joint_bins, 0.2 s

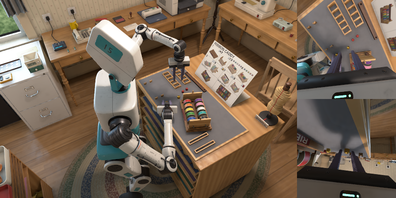R joints 43 18 -78 109 -135 38 1, 343 198 33, 12 86 -50, -99 14 0, 37. L joints 119 54 -107 107 108 -91 139, 430 258 195, 0 0 -100, 100 -3 0, 40. Torso joints 345. Base. Camera 174 -797 1212, 3 66 -75, 99 -11 -6

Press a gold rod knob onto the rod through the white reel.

128 127 128 128 127 129 129 0 128 128 128 128 128 128 128 80 128 128 128 128
